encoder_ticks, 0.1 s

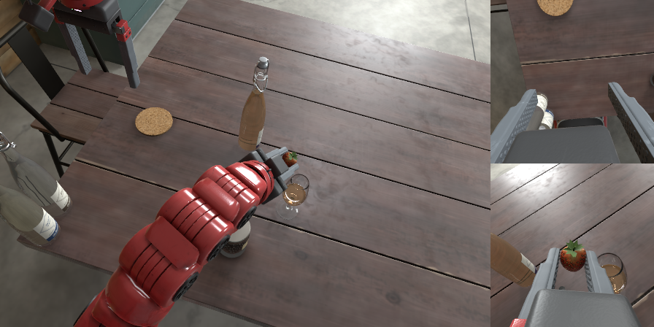R joints 16 4 -8 30 -18 -24 20, 680 -335 191, 77 -32 -55, -55 -77 -33, 28. L joints 18 32 -23 5 6 -38 30, 666 2 309, 0 0 -100, 0 -100 0, 80. Torso joints 731. Camera 311 -307 713, 54 8 -84, 28 -96 9
2226,2097,1955,2384,1844,1772,2280,28,2257,2416,1784,2104,2112,1613,2392,80,731

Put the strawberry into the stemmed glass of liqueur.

2244,2095,2042,2384,1981,1772,2111,27,2258,2416,1783,2104,2112,1613,2392,80,731
